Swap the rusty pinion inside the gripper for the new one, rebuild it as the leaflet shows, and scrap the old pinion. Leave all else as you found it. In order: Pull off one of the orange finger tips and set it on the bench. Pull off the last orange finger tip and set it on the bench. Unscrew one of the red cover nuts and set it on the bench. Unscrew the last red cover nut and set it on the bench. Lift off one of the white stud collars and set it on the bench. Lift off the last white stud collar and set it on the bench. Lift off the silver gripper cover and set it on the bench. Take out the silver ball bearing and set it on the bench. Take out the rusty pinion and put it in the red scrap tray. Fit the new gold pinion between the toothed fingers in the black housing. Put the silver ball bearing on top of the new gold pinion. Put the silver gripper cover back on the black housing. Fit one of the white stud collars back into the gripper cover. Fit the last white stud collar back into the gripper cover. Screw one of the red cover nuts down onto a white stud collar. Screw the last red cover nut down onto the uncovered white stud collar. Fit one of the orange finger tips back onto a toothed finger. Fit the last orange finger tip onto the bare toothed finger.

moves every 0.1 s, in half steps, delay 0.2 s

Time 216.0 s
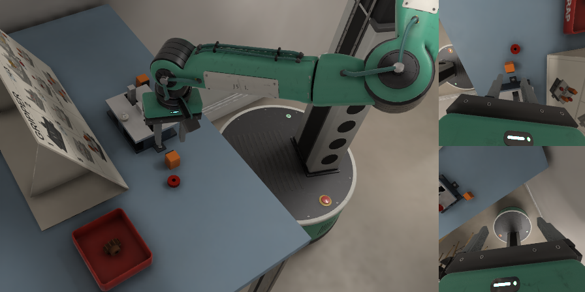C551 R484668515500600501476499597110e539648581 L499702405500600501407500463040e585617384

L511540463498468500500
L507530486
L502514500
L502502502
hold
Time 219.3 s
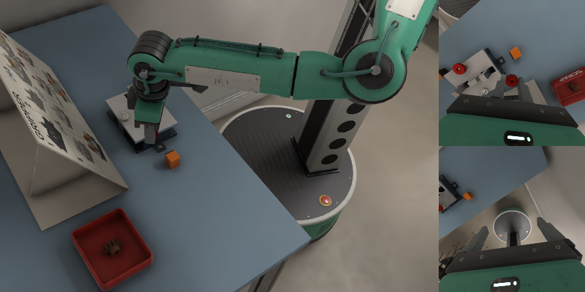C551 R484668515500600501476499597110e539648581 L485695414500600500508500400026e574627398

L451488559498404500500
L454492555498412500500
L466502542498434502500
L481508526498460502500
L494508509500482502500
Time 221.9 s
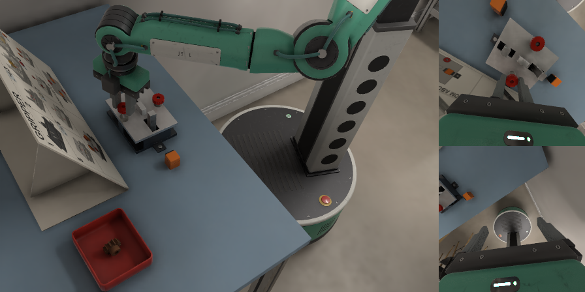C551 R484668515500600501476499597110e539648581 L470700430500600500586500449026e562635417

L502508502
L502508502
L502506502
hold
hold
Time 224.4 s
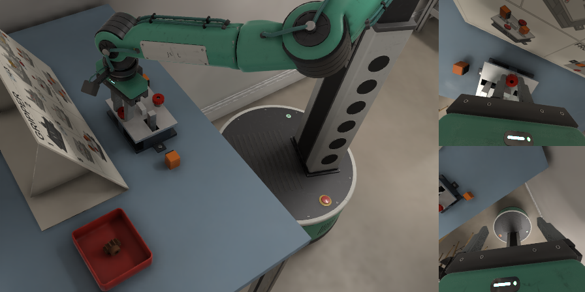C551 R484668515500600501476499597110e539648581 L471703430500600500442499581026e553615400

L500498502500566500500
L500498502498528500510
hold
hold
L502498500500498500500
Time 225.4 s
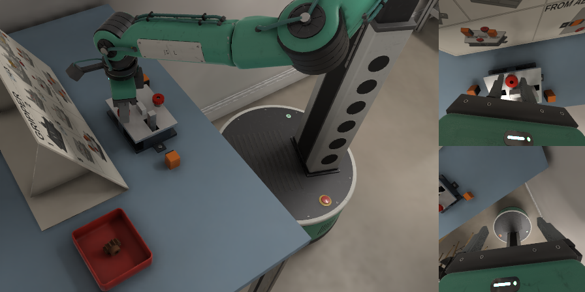C551 R484668515500600501476499597110e539649581 L470703430500600500457500590036e552614400

L501496504500378500500
L500498502498378500500
L502498502498378500500e505516515
L502498502500378502500
L502498502500378502500
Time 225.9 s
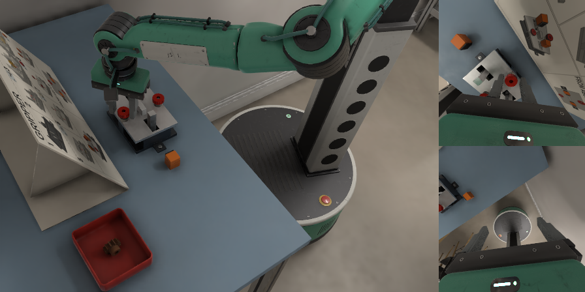C551 R484668515500600501476499597110e539649581 L470703430500600500400500502036e555620403

L502500502500378500500
L503498504500378500500
L503498504498376500500
L503498504498378500500
L502498502500378500500
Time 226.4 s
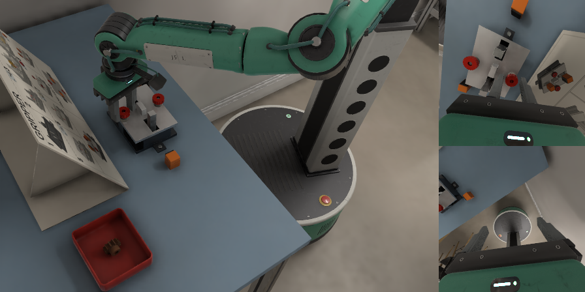C551 R484668515500600501476499597110e539648581 L470703430500600500453500412036e559626408

L502498502500378500500
L500498502498378502500e504520528
L502498502498378500500
L503498504500378500500
L503498504500378502500
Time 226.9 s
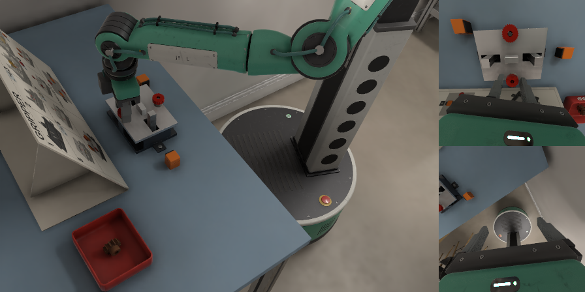C551 R484668515500600501476499597110e539648581 L470703430500600500558500419036e561632415

L503498504498378502500
L502498502498378500500
L502498502498378500500e496516542
L500498502498378500500
L502498502500380500500
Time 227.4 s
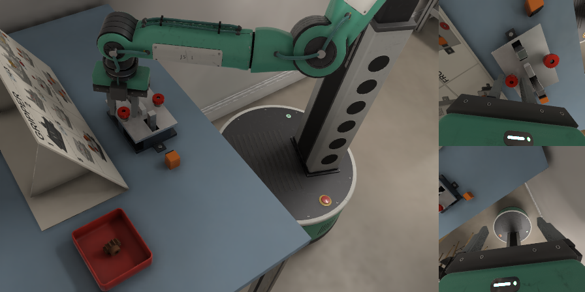C551 R484668515500600501476499597110e539648581 L470703430500600500599500516036e563639425

L503498504500378500500
L503496504498384500464e495512546
L503498504498426500500
L500498500498472500500
hold
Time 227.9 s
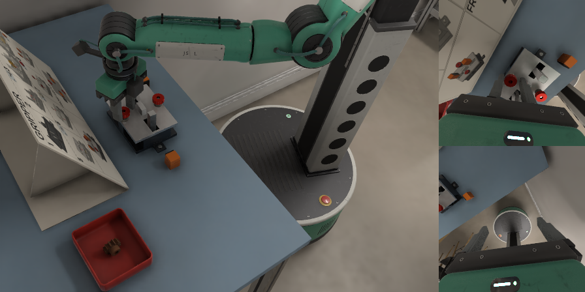C551 R484668515500600501476499597110e539648581 L470703430500600500543500590027e563642436

hold
hold
L503498505500548500500
L503498504500596500500
L503498504500620500500
L503498504502620500500e493478448
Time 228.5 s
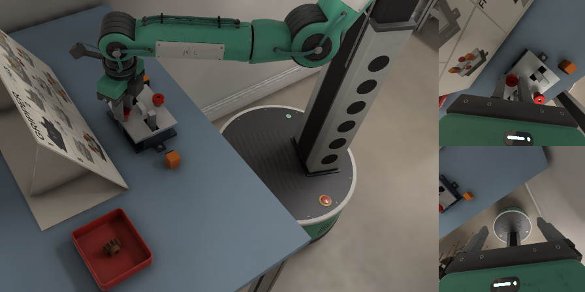C551 R484668515500600501476499597110e539648581 L470703430500600500559500581026e563642433

L503498504502618500500
L503498504500620500500
L501498504500620498500
L500498502500618498500
L500498502500618498500
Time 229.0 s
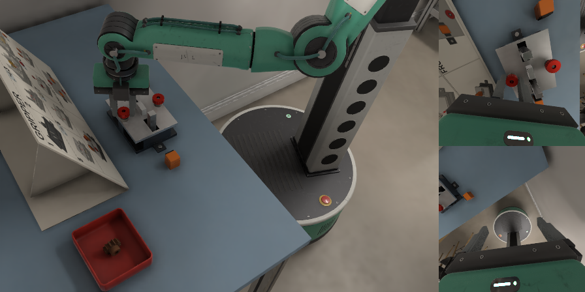C551 R484668515500600501476499597110e539648581 L470703430499600500599501486026e563637421

L500498502500618498500e484472464
L500498502500618498500
L500498502500616498500
L500498502500618498500
L500498502500620500500
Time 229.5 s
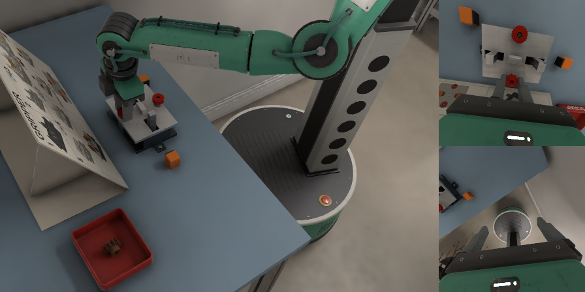C551 R484668515500600501476499597110e539648581 L470703430500600500536500407026e560630412

L500498502500618500500
L498498502500618500500
L498498502500618500500
L498498502500618500500e480472482
L498496502500618500500
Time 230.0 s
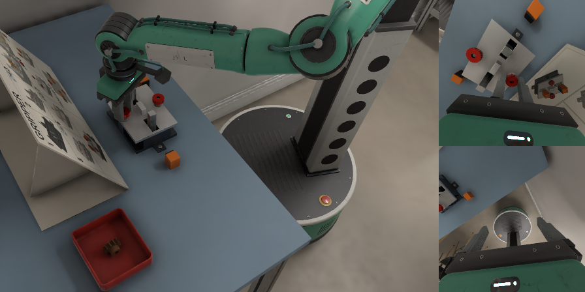C551 R484668515500600501476499597110e539648581 L471703430500600500436500423026e558624406

L498496502500618498500
L498496502500616498500
L498496502500618500500
L500496502500618500500
L500496502500618500500
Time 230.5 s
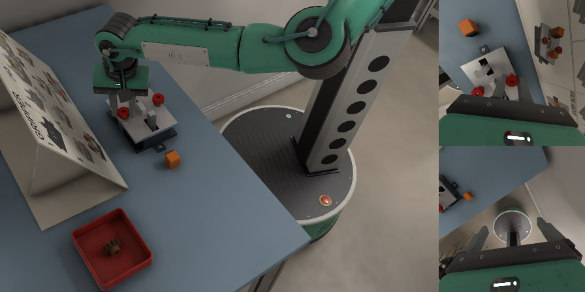C551 R484668515500600501476499597110e539648581 L471703430500600500402500518026e554618402

L500496502500620500500
L500496502500612500500
L500496502500572500500
L500496502500528500510
hold
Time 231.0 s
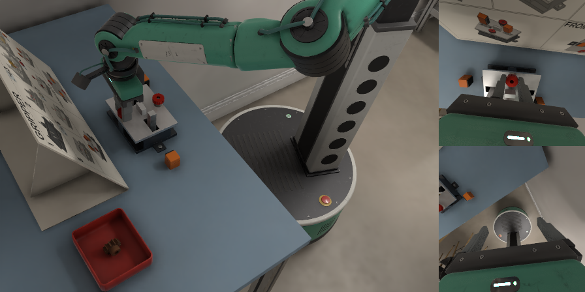C551 R484668515500600501476499597110e539649581 L471704430500600500464500593026e552614400

hold
hold
L502498502500492500500
L502498502500452500500e495502507
L502498502500406500500
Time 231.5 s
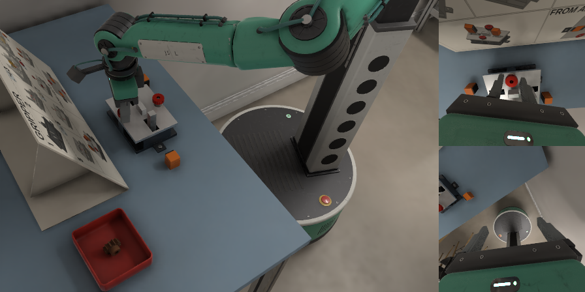C551 R484668515500600501476499597110e539649581 L470703430500600500467500594036e552614400

L502498502498380500500
L503500504498378500500
L503498504500378500500
L502498502500378502500
L502498502500378500500
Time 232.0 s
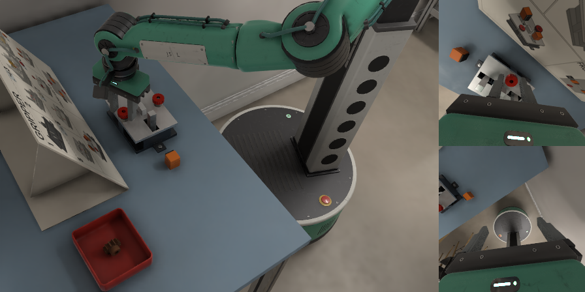C551 R484668515500600501476499597110e539648581 L470703430500600500403500525036e554618402

L500498502498378500500
L502498502498376500500
L503498504498378502500e506520519
L502498502500378502500
L502498502500378500500
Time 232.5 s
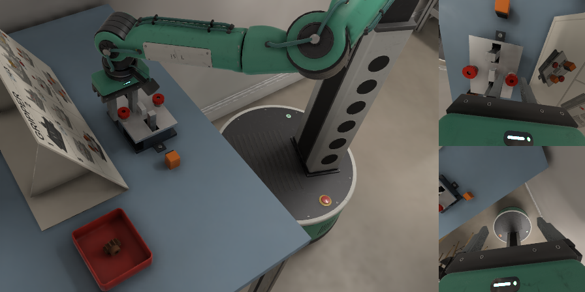C551 R484668515500600501476499597110e539648581 L470703430500600500434500425036e558624406

L502500502500376500500
L501498504498376500500
L503498504498378500500
L502498502500378502500e504522530
L502498502500378502500
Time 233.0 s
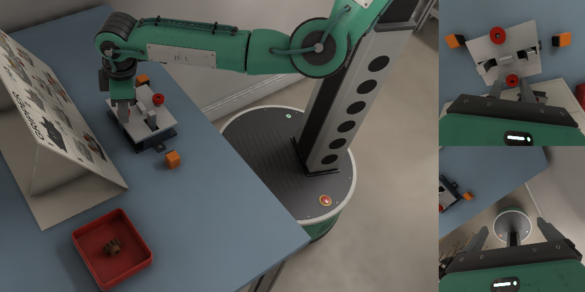C551 R484668515500600501476499597110e539648581 L470703430500600500538500408036e560631414

L502498502498378500500
L503498504498378500500
L500498502498378500500
L502498502498378502500e500520539
L503498504498378502500
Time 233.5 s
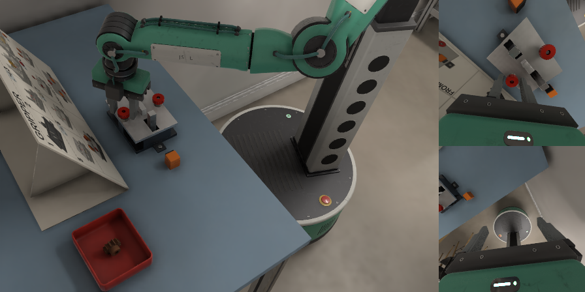C551 R484668515500600501476499597110e539648581 L470703430500600500600500492036e563637423

L503498504500380500500
L501498504500378500500
L500498502498378500500e493512546
L503500504498386500464
L502498502498426500500
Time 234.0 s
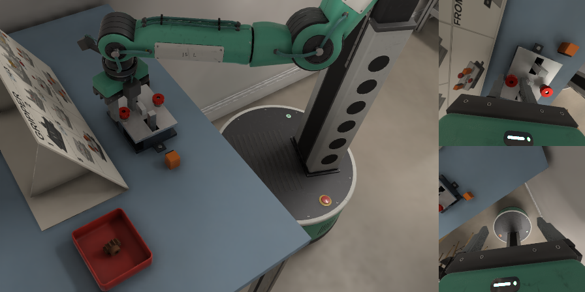C551 R484668515500600501476499597110e539648581 L470703430500600501552499585036e563642435

hold
hold
hold
hold
L503498505500550500500
L503498505500600500500
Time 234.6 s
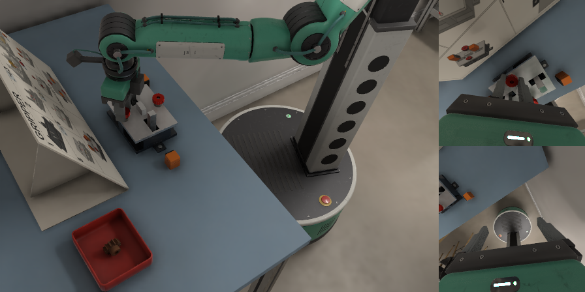C551 R484668514500600501476499597110e539648581 L470703430500600500521500598027e563643439

L503498504500622500500e497482446
L503498504500624500500
L503498504500624500500
L503498504500624498500
L503498504500624498500
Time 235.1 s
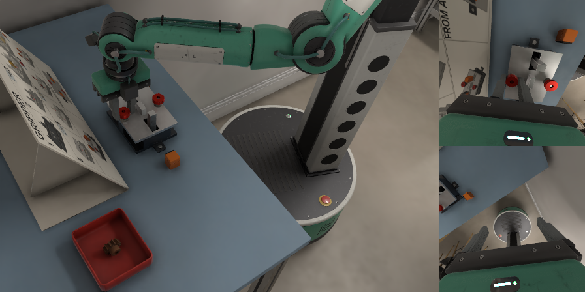C551 R484668515500600501476499597110e539648581 L470703430500600500593501536027e563640427

L500498502502622498500e487470456
L500498502502622498500
L500498502500622498500
L500496502500622500500
L500496502500620498500
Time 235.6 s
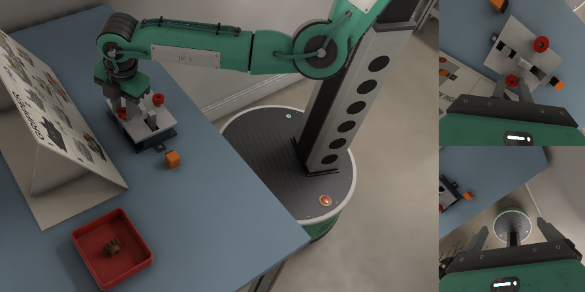C551 R484668515500600501476499597110e539648581 L470704430500600500574500432027e562633416

L500496502500622498500
L500496502500622500500
L498496502500622500500
L498496502500622500500e479470478
L498496502500622500500
